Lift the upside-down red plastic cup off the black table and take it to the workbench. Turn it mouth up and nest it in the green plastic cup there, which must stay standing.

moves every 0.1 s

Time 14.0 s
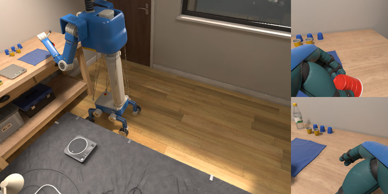C543 R285712747475577441408500539096t515488623i521606624m504606625e392719761 L259715684525577559592500461031t516477625i521432625m504431625e320724598

B545487466
B533490475
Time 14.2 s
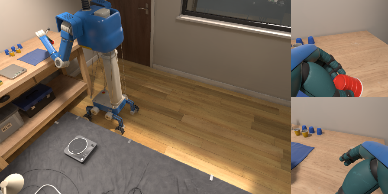C543 R282713759472577442410501544096t515488623i521606624m504606625e389719767 L252715698528577558590500456031t516477625i521432625m504431625e309724608

B520494484
hold
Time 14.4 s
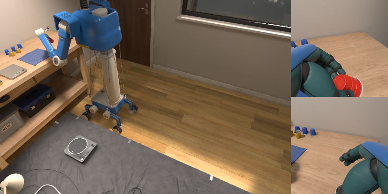C543 R280713766471576443411501546096t515488623i521606624m504606625e388719771 L249715705530577557589500454031t516477625i521432625m504431625e304724614

hold
hold
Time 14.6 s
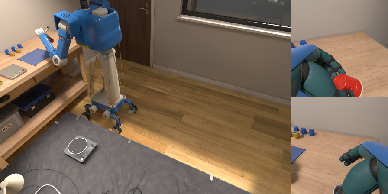C543 R282712766470576443411500547096t515488623i521606624m504606625e388719771 L250715705530577557589500454031t516477625i521432625m504431625e304724614

hold
hold
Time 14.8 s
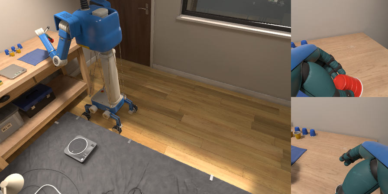C543 R282712764470577443411500547096t515488623i521606624m504606625e388719771 L250714704530576557589500454031t516477625i521432625m504431625e304724614

hold
hold
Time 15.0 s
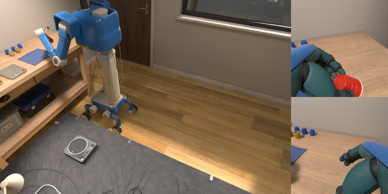C543 R281712765470577443411500547096t515488623i521606624m504606625e388719771 L249715704530577557589500454031t516477625i521432625m504431625e304724614

Lt499494499
hold
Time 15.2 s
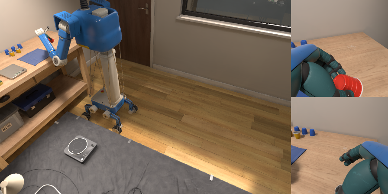C543 R281712765470577443411500546096t515488623i521606624m504606625e388719771 L249715705530577557589500454031t516477625i521432625m504431625e304724614

hold
hold
